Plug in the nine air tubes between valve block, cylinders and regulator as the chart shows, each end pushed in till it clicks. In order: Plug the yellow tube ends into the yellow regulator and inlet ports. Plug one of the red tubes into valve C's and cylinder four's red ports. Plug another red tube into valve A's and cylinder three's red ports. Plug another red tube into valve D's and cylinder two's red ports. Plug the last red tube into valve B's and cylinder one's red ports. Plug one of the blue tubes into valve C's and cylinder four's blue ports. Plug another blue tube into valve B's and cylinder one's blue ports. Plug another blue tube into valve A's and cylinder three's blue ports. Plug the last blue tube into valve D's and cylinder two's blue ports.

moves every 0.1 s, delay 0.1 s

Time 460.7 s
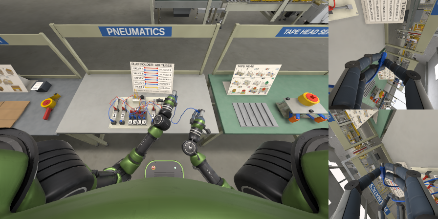C560 R551651333521541589456585471007t500487645i512512646m488511646e584643210 L517644362529548582517412545000t500509644i512487647m488498644e444655245 E500560

R459529517502485532500 L466427502524487521500
R459529518502486533500 L470426500524486519500
R458529518501487533500 L473425499523485518500
R456530519500488534500 L478424497522484516500
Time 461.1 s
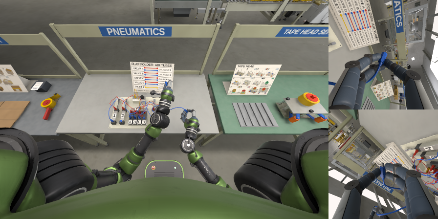C560 R536661339489540591432564463007t500487645i512512646m488511646e581645212 L505618363505527596535409523000t500509644i512487647m488498644e445655245 E500560

R455530520499488534500 L481422495521484514500
R453531521498489534500 L486422493521485512500
R451532522496490533500 L489422491520485510500
R452530520495491530500 L493425490519486507500
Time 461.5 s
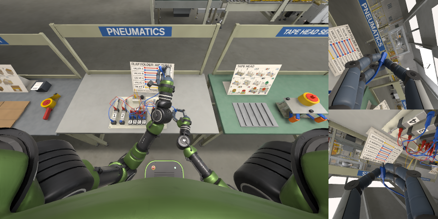C560 R520672347461531587418532452007t500487645i512512646m488511646e575649218 L498591362484501599547412508000t500509644i512487647m488498644e450655251 E500560

R457527518495492525500 L495429489517488504500
R465522514496494518500 L497441489514491502500
R473516511496496513500t500512495i500489495m500490496 L498454491510493501500
R484509505t500504499i500496499m500496499 L499473493
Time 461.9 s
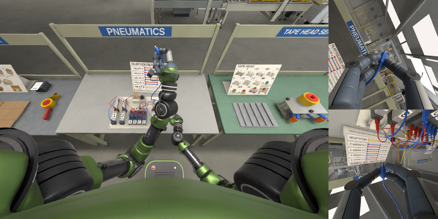C560 R505681353446521582417505444007t500487645i512512646m488511646e569652227 L496567359471481594551414499000t500509644i512487647m488498644e460653261 E500560

Rt500499500i500501500m500501500 L499487496503498500500
R498501499500499500500t500498500i500502500m500502500
Rt500497500i500503500m500503500
R500500499t500496500i500504500m500504500
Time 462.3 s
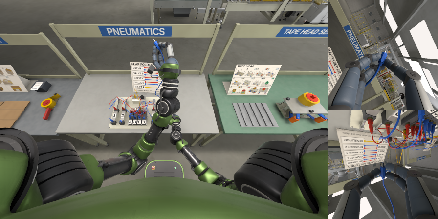C560 R502683354444520580418500443012t500485646i512514647m488513647e567653230 L496562358468478592551414497000t500509644i512487647m488498644e463652264 E500560

R500499499500500500500t500493500i500507500m500508500
hold
hold
Rt500499500
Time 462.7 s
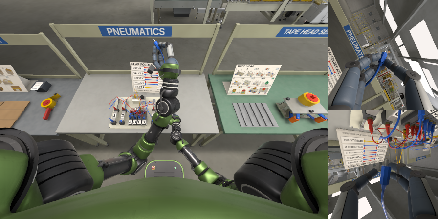C560 R502683354444520580418500443024t500478646i512520647m488520647e567653230 L496562358469478592551414497000t500509644i512487647m488498644e463652264 E500560

L499499498
R500500498
R501499497
R504497493499501499500
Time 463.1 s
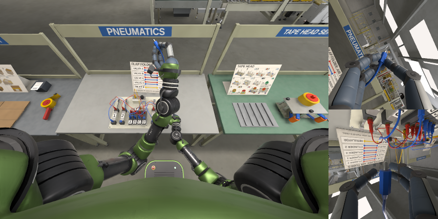C560 R502683354444520580418500443026t500478646i512521647m488521647e567653230 L496562358469478592551414497000t500509644i512487647m488498644e463652264 E500560

R507493488498501497500
R507490487495503494500
R505488489491504490500
R503488493487504488500
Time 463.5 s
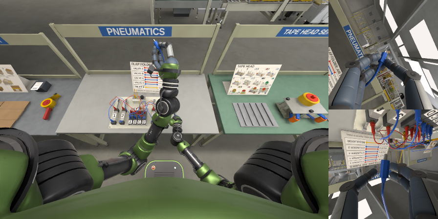C560 R504681351447526581417502445026t500478646i512521647m488521647e569652227 L496562358469478592551414497000t500509644i512487647m488498644e463652264 E500560

R502488495484503488500
R501488496482501489500
R500487497481500489500
R500487497481497490500
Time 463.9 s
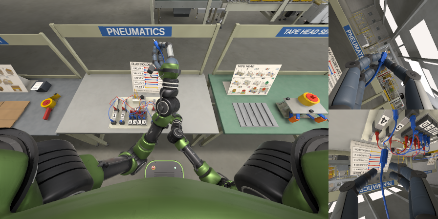C560 R506677349455548575415503447026t500478646i512521647m488521647e569653229 L496562358469478592551414497000t500509644i512487647m488498644e463652264 E500560

R500487497483496492500
R500490498487496494500
R500493498
R499496499496499498500
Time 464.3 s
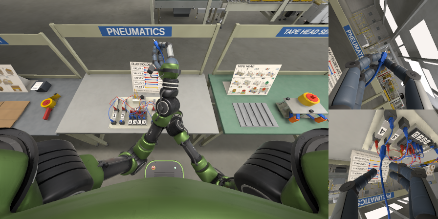C560 R506674348457565563418500443026t500478646i512521647m488521647e565654234 L496562358469478592551414497000t500509644i512487647m488498644e463652264 E500560

hold
hold
hold
hold
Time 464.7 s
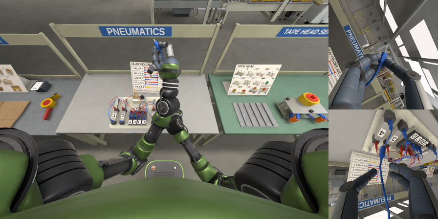C560 R506673348458567561418500443026t500478646i512521647m488521647e564654235 L496562358469478592551414497000t500509644i512487647m488498644e463652264 E500560

hold
hold
hold
hold
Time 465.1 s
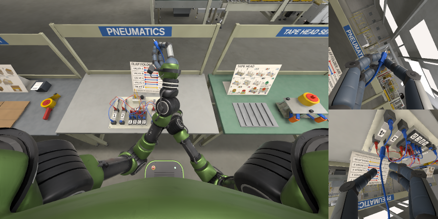C560 R506673348458567561418500443026t500478646i512521647m488521647e564654235 L496562358469478592551414497000t500509644i512487647m488498644e463652264 E500560

hold
hold
hold
R504513495502499512500
